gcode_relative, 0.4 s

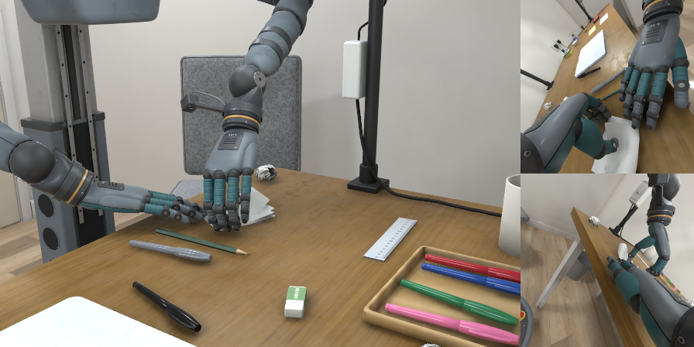R 239 -117 700, 19 21 -96, 63 72 28, 30, tips 55 104 74, 27 143 97, 4 153 101, -18 145 97, -40 123 85. L 364 -59 755, 7 1 -100, -27 96 -1, 40, tips 14 -19 124, 21 -73 125, 4 -74 125, -12 -75 122, -27 -77 109. Camera 868 -703 1085, -54 79 -30, 83 56 -2

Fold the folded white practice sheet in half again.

T1 G91 G1 X-0.1 Y-0.1 Z0.0 A0.0 B0.0 C0.0 S14.4
T1 M100 (middle) 0.8 0.2 0.9
T2 G91 G1 X-0.5 Y0.6 Z0.5 A0.0 B0.0 C0.0 S22.6
T2 M100 (thumb) 0.1 -3.9 0.9
